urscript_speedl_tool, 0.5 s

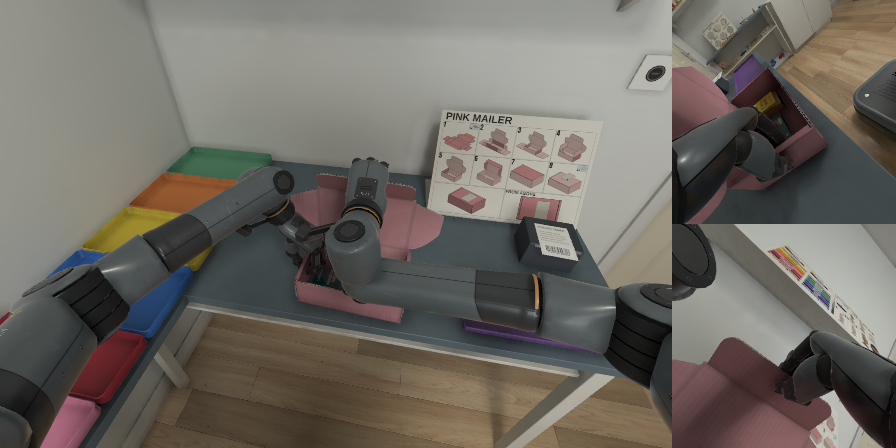R 59 357 531, 18 60 78, 14 -80 59, 0, tips 16 40 123, 24 53 125, 6 54 124, -13 54 122. L -74 568 498, -8 100 2, -97 -8 25, 4, tips 17 -40 123, 25 -60 125, 6 -60 124, -14 -60 120. Base. Head 9 41. Camera 1402, 0 66 75, 100 0 0

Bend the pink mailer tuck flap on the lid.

speedl(in_tool([0.001, -0.049, -0.004, -0.51, -0.01, -0.01]), a=5) # right
rq_move(255) # right
set_thumb([0.002, -0.002, 0.002]) # right
set_index([0.000, 0.000, 0.000]) # right
set_middle([0.000, 0.000, 0.000]) # right
set_ring([0.000, -0.002, -0.002]) # right
speedl(in_tool([0.000, 0.000, 0.000, 0.00, 0.00, 0.00]), a=5) # left
rq_move(255) # left
set_thumb([0.004, -0.002, -0.002]) # left
set_index([0.000, 0.000, 0.000]) # left
set_middle([0.000, 0.000, 0.000]) # left
set_ring([0.000, 0.000, 0.000]) # left
set_base([0.000, 0.000, 0.000])
set_head([0.00, 0.00])
